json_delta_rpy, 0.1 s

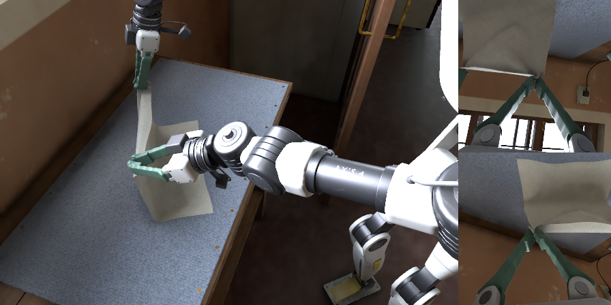R 617 -544 191, 26 -3 -97, 13 99 0, 2. L 702 -274 195, 64 -60 -47, 69 73 0, 1. Camera 747 264 780, -29 -61 -74, -90 43 0

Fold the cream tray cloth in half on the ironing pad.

{"right": {"grip": 0.00}, "left": {"grip": 0.00}}
